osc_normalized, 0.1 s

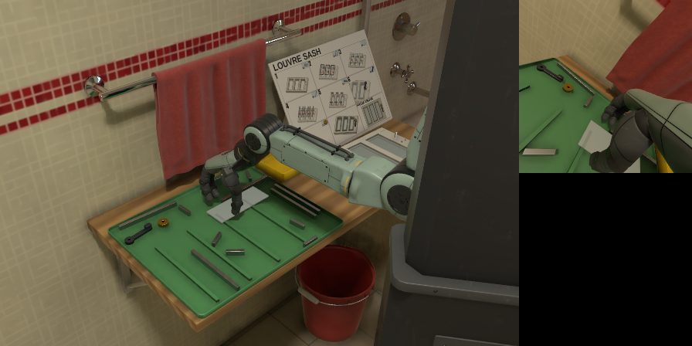R 346 486 44, 0 0 -100, 59 81 0, 66, tips 20 13 149, 31 98 150, 8 99 150, -13 48 80. Base. Camera -695 205 832, 82 15 -55, 18 -98 0

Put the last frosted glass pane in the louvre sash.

[0.001, -0.006, -0.044, 0.000, 0.000, 0.000, -0.15, 0.000, 0.000, 0.000, 0.000, 0.000, 0.000, 0.000, 0.000, 0.000, 0.000, 0.000, 0.000, 0.000, 0.000, 0.000]
